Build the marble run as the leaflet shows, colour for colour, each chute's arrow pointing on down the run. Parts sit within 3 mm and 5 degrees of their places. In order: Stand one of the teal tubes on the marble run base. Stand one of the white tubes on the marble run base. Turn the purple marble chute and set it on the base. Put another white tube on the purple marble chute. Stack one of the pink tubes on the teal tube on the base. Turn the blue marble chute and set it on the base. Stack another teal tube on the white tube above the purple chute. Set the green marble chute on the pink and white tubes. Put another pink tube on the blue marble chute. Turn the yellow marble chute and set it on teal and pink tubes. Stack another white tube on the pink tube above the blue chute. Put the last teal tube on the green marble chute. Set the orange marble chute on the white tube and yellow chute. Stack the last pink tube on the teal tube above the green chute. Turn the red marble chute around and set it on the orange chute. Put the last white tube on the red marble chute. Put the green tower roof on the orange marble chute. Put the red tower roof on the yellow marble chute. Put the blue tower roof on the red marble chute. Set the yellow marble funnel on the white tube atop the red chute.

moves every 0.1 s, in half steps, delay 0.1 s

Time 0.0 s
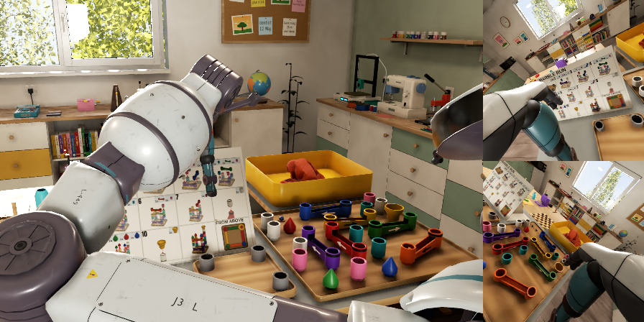C517 R651590540500600500437500578119t521486652i530630654m506630655e719497427 L473581482500600500564500423119t522514652i530370654m506370654e443570365

hold
B500500494
B500500479
B500500460
B500500447
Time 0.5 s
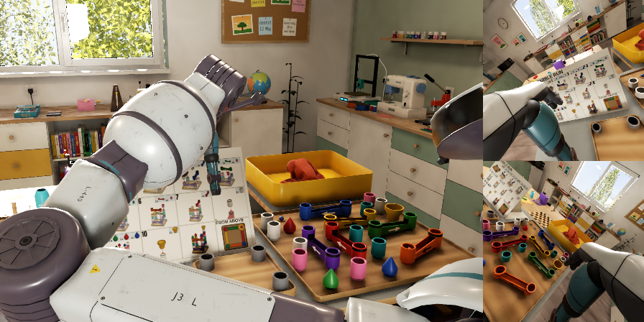C517 R657590538500600500440500580119t521486652i530630654m506630655e721497425 L478581487500600501561500421119t522514652i530370654m506370654e443570369

B500500446
B500500456
B500500476
hold
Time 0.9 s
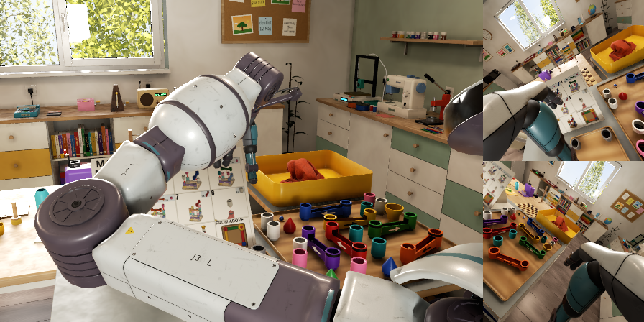C517 R684590531499600500451500587119t521486652i530630654m506630655e731497409 L499580504500600500549500413119t522514652i530370654m506370654e448570393

hold
hold
hold
hold
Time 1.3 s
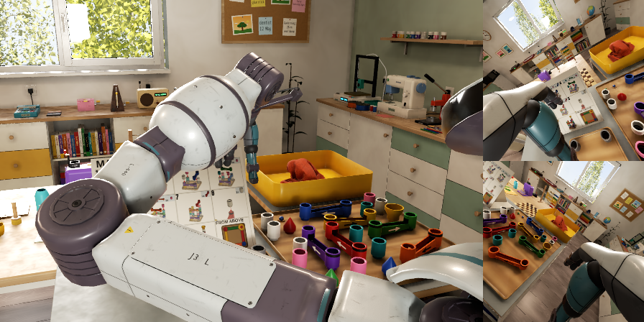C517 R683590530500600500452500587119t521486652i530630654m506630655e731497407 L498581504500600500549500413119t522514652i530370654m506370654e448570395

hold
Ri501500500
Ri502500500m501500500
Ri503500500m502500500
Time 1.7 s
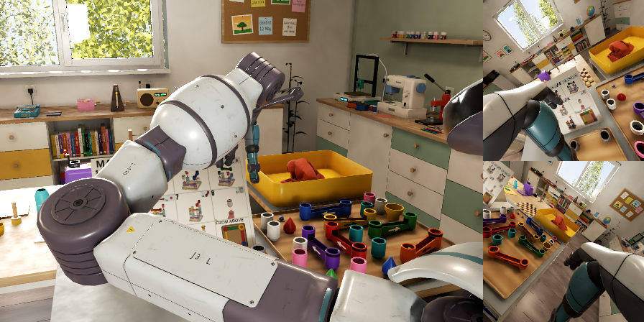C517 R684590530500600500452500588119t521486652i530629654m506630655e731497407 L499581505500600500549500413119t522514652i530370654m506370654e448570395

Rm503500500
hold
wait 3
R493506504501494502500t500502501i501495501m500498500 L483504493500502500500
R484514508502486504500t500505501i501491501m500494500 L465508484503504501500
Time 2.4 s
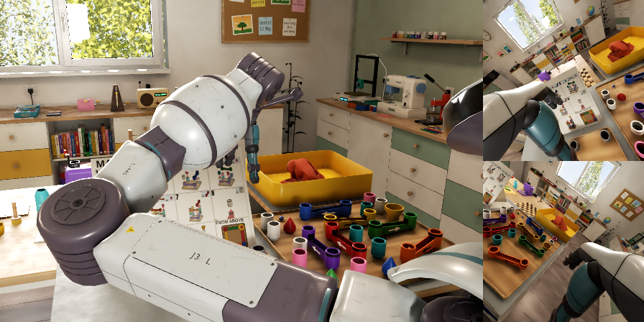C517 R684590530500600500452500588119t521486652i533629654m509630655e731497407 L499581505500600500549500413119t522514652i530370654m506370654e448570395

R468528516505474506500t500509501i500490500m500491500 L441514472505504502500
R452538525509464509500t500511501i500490500m500490500 L425518464505506502500
R433550532514454513500t500511501i500490500m500490500 L412522460505508502500e466522407
R423552538518448518500i500490500m500489500 L407522460505510502500e468522404
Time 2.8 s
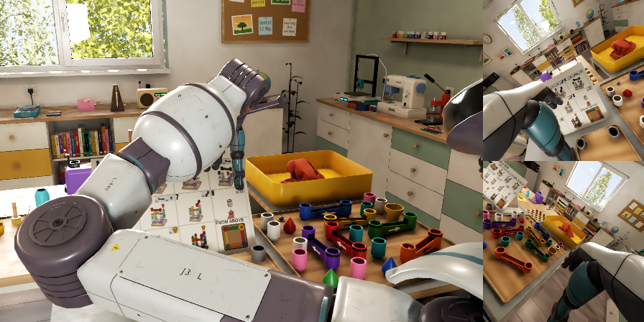C517 R678595533496600503438495579105t521494653i533617654m509621654e740508414 L488583500499600503547503412119t522514652i530370654m506370654e444574385

R412552539523448522500i500490500m500489500 L406522456506510504500e472528402
R406548537526448525500t500502498i500490500m500489500 L402526454507508501500e477534402
R396538538532450526500t500505499i500489500m500489500 L397524452507508501500e481526397
R385530539537452528500t500508500i500489500m500489500 L389526449508510503500e486520395
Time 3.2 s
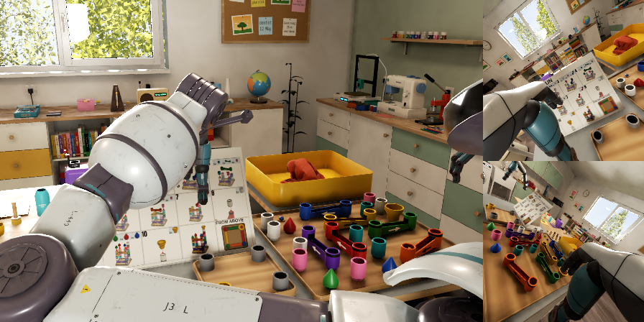C517 R660605541479597513417475550082t522503654i534604655m509607654e755540430 L470588491497600507540508409119t522514652i530370654m506370654e438579365

R375522537541458531500t500510500i500490500m500489500 L386526449508510503500e491520395
R373512536541464535500t500511500i500495500m500495500 L385530447508510503500e495520395
R372500532541470535500t500510500i500497500m500495500 L388528448508510503500e500518403
R376488530539478536500t500510500m500496500 L388528448508510503500e503512411
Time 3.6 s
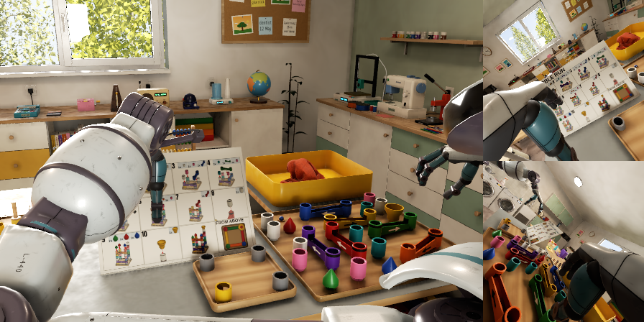C517 R635609549454584528415449513059t522514653i534591655m509594654e755570448 L447593481496599513534513407119t522514652i530370654m506370654e436583344

R377478527537484537500t500501500i500498500m500498500 L393526449508510503500
R374466526535490538500t501511498i500494499m500493498 L405524455508508503500
R371454524531496538500t500502500i501500500m500499500 L424518465505506502500
R366444519525500536500i500501500 L445514476503504501500
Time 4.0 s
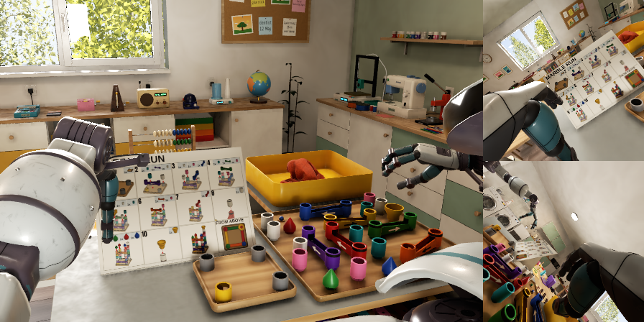C517 R608603556431561540430430487047t522522653i534588654m509590654e746585464 L426598472495598518527519406119t522514652i530370654m506370654e437586328

R364434516519504533500t499500501i500503501 L469508487503504501500
R361424511510508529500 L487502493
R369422500502512521500t500502500i500501500 L496500497
R387432491492512511500
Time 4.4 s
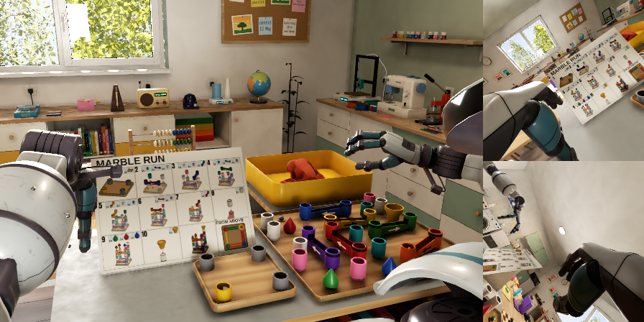C517 R580590560421539547446419478045t521525654i534590655m509590654e730601480 L418600468495598520524521405119t522514652i530370654m506370654e438586324

R402444485487512502500
R421454482486510498500
R443472480484510495500
R465486484482508491500
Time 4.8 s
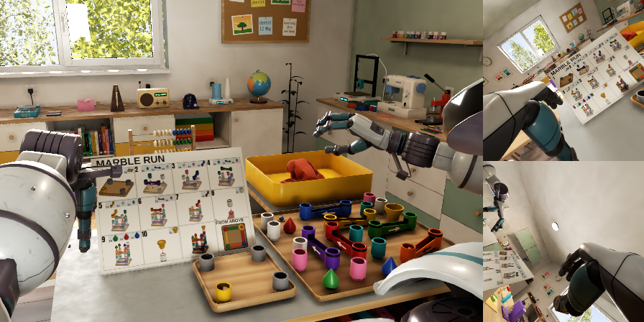C517 R559578557423540550448416487044t521526654i534590655m509590654e717599492 L418600468495598520524521405119t522514652i530370654m506370654e438586324

R475492486480508488500e491432514
R482498482479510486500e493430508 Le500496500
R486510478477510481500e496432505
R495510478476512479500e496438502
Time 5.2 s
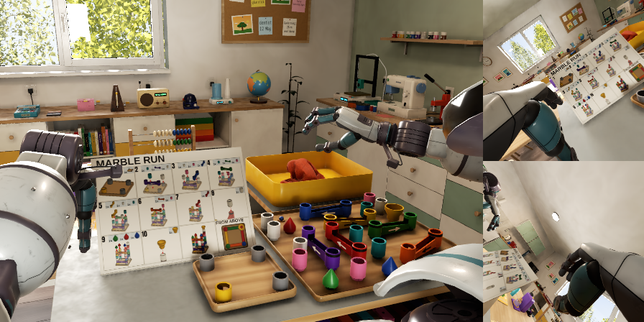C517 R552577554429552549441419501044t521526654i534590655m509590654e714586495 L418600468495598520524521405119t522514652i530370654m506370654e437587324

R512526471467516472500e499446498
R532536466459522465500
R558552455454526458500
R577562449453528457500
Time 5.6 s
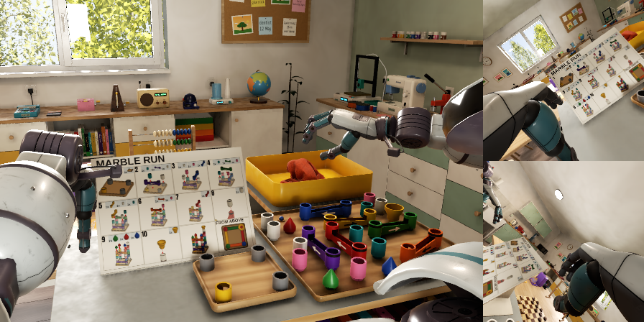C517 R555583548446573542429434525044t521526653i534590655m509590654e714575495 L418600468495598520524521405119t522514652i530370654m506370654e438586324

R592572448456528458500 L500500500
R596580451458528461500e528486476
R595590449461526464500
R592594448465526466500
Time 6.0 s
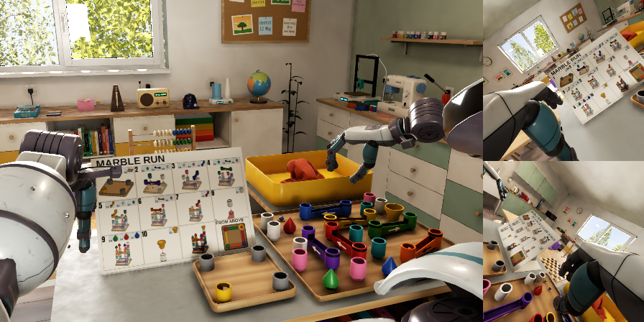C517 R573598537475594523423466554044t521526653i534590655m509590654e720571490 L418600468495598521524521405119t522514652i530370654m506370654e438586324

R584592453469522471500
R571584459475518477500
R546576472483512484500e517514489
R523572484491506491500e511510495
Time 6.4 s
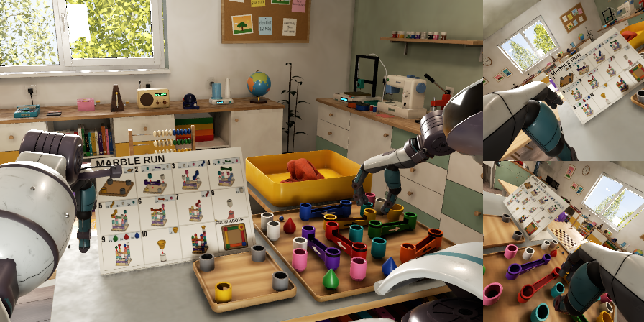C517 R591616526496600505428494570044t521526653i534590655m509590654e726573486 L418600468495598521524521405119t522514652i530370654m506370654e438586324

R505558493
R501540497
R500518500
hold
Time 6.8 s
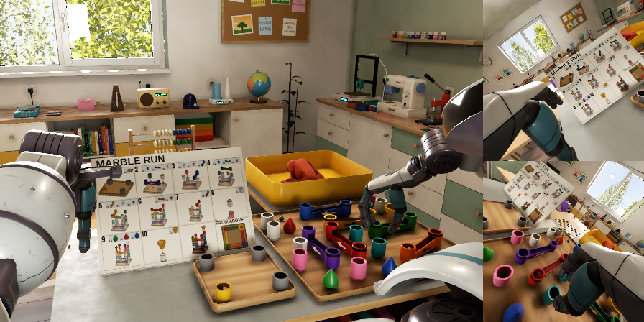C517 R595628523500600501430500572044t521526653i534590655m509590654e727575485 L418600468495598520524521405119t522514652i530370654m506370654e438586324

R500500500
hold
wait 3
R498500501 L499500498
hold
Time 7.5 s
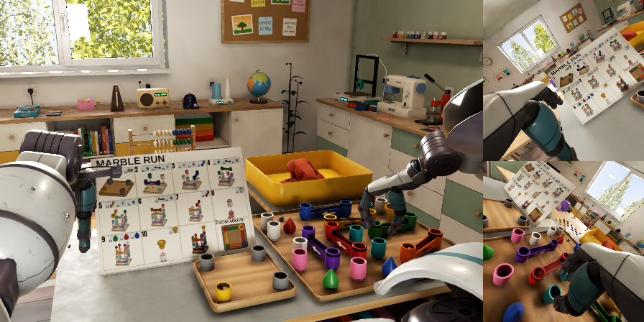C517 R595629523500600501430500572044t521526653i534590655m509590654e727576485 L418600468495598520524521405119t522514652i530370654m506370654e438586324

hold
hold
R501520497497500499500
R503542496496500500500
R503556496
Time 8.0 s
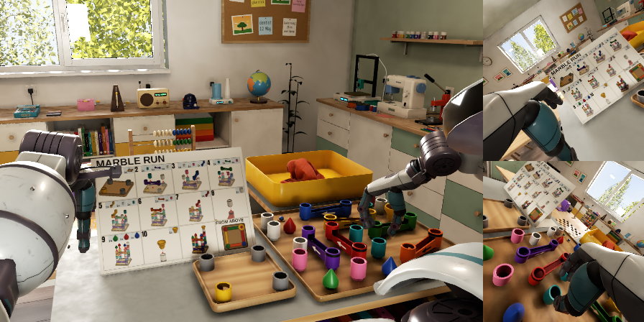C517 R594629523500600501430500572044t521526653i534590655m509590654e727576485 L418600468495598520524521405119t522514652i530370654m506370654e438586324

R502554499
R500542500
R500530500
R500514500
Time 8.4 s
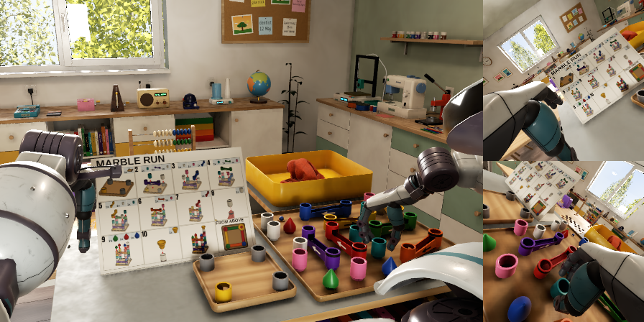C517 R595640522501600499430501572044t521526653i534590655m509590654e727579485 L418600468495598520524521405119t522514652i530370654m506370654e438586324

hold
R500500500
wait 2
Rt500504500i500496500m500497500
R503500501t500506500i500493500m500495500
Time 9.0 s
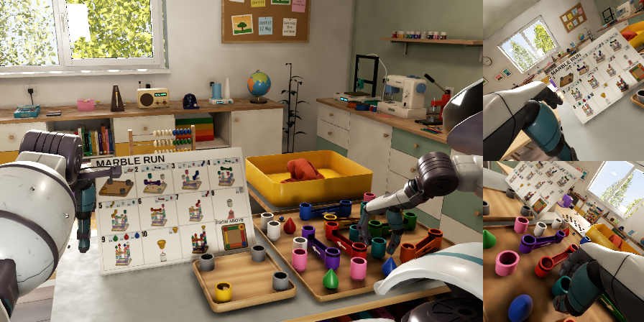C517 R595642522500600499430501572044t521526653i534590655m509590654e727580485 L418600468495598520524521405119t522514652i530370654m506370654e438586324

Ri500495500m500495500
Rt500505500i500495500m500495500
Rt500505500i500495500m500495500
Rt500506498i499497499m500498499
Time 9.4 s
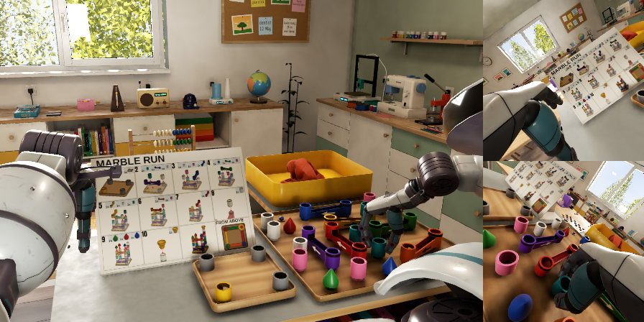C517 R595642522500600499430501572033t522531653i534585655m509585654e727580485 L418600468495598520524521405119t522514652i530370654m506370654e438586324

Rt501518495i499492498m500493497
R500496500t503527491i498488496m500489495
R500480500t502524493
R499460498t502524493i498486496m499488496e500480500
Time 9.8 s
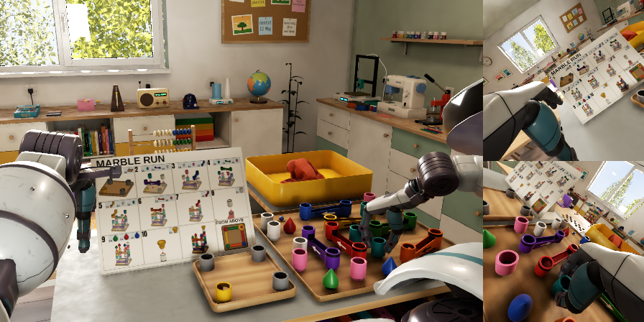C517 R595642522500600499430501572028t522535653i534583655m509583654e727580485 L418600468495598520524521405119t522514652i530370654m506370654e438586324

R495438498e496476502
R485426497t503523493i498487497
R456428493t502522494i498488497m500490497
R427442488t502521494i499489497
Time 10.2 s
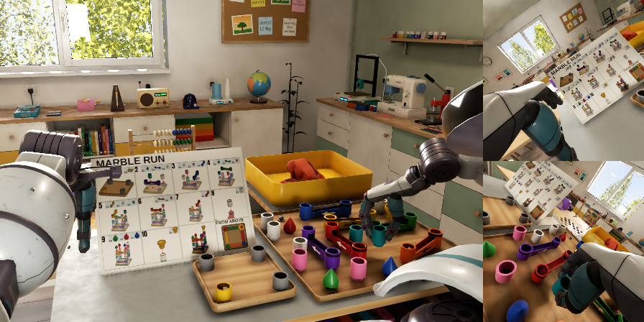C517 R594631522500600499430501572027t521535653i534582654m508582654e727576485 L418600468495598521524521405119t522514652i530370654m506370654e437586324

R397462483t502520495m500491497e404466567
R380476481t502519495i499490497e385466570
R370488479t502518495m500492497e374468569
R369494477t502517495e368476563
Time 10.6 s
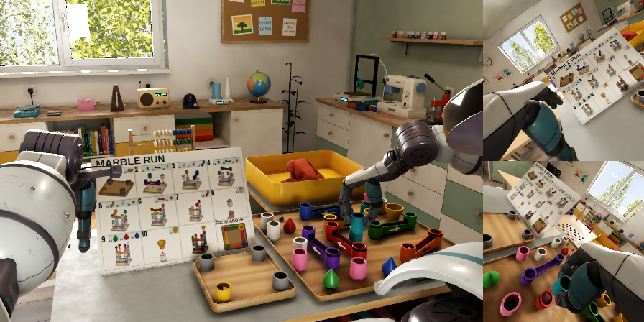C517 R576622519501600499430501572027t521534653i534582654m508582654e710570497 L418600468495598520524521405119t522514652i530370654m506370654e438586324

R369496477t502517496i498491498e368478554
R371498476e365480544
R369496477e365484536
R370496479e366484528
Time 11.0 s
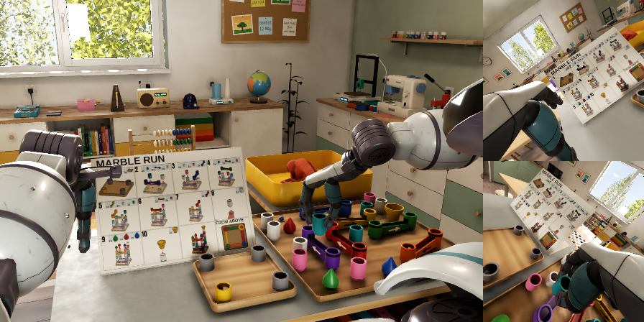C517 R549621515501600499430502572028t521534653i534582655m509582654e683565508 L418600468495598520524521405119t522514652i530370654m506370654e438586324

R370496479e366484519
R372496478t502516496i499491498m500493498e364488511
R371496476t502515496e368492505
R369496477i499492498e368494498
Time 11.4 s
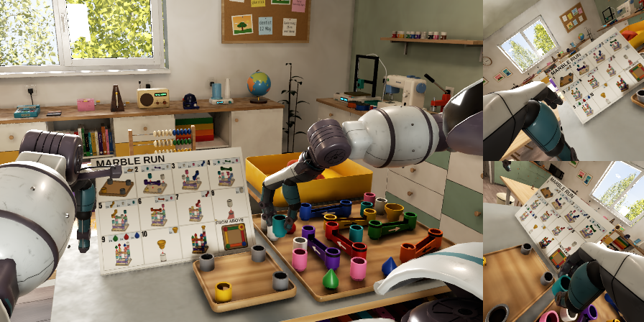C517 R523620511501600499430502572028t522534653i534582655m509582654e656562513 L418600468495598520524521405119t522514652i530370654m506370654e438586324

R370498479e369496491
R373498480t501514497m500494498e373500484
R384504481501500502500e387504482
R401508483e404504480
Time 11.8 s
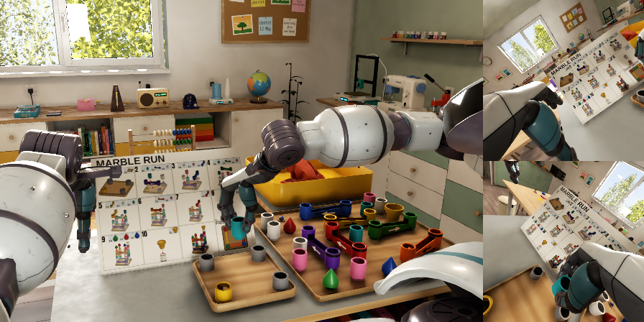C517 R497620507502600499430502572028t522534653i534582655m509582654e629561511 L418600468495598520524521405119t522514652i530370654m506370654e438586324

R432516490e434508485
R460514496e461508491
R486512498t501513497i498493498e483512498
R496504500
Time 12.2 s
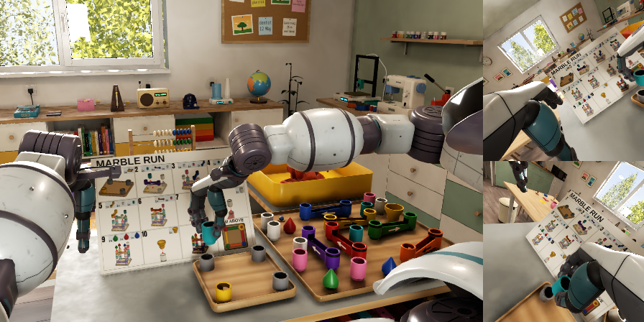C517 R482622504502600499430502572028t522534653i534582655m509582654e614562508 L418600468495598520524521405119t522514652i530370654m506370654e438586324

Rt501512497m500495498
Rt501513497i499493498
Rm500494498
R499508498t501514496i499492498
